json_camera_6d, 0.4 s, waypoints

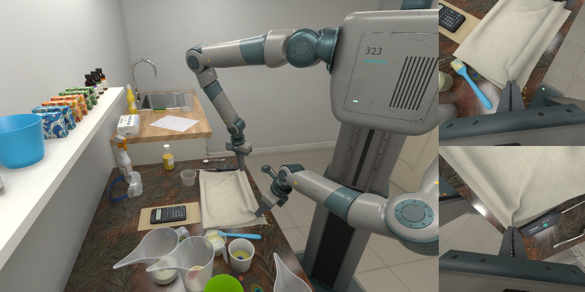R 117 115 1220, 15 80 58, -79 -26 56, 3. L 160 270 920, -30 68 67, 64 -37 67, 3. Camera 1508, 0 -89 -46
{"right": {"position": [0.117, 0.115, 1.220], "rotation": [-0.598, 0.540, -0.592, -0.788, -0.260, 0.559], "gripper": 0.003}, "left": {"position": [0.160, 0.270, 0.920], "rotation": [-0.704, -0.632, 0.326, 0.645, -0.374, 0.667], "gripper": 0.003}}

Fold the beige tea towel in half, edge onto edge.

{"right": {"position": [0.130, 0.129, 1.232], "rotation": [-0.599, 0.544, -0.588, -0.787, -0.264, 0.557], "gripper": 0.000}, "left": {"position": [0.174, 0.286, 0.929], "rotation": [-0.704, -0.630, 0.328, 0.644, -0.372, 0.668], "gripper": 0.005}}
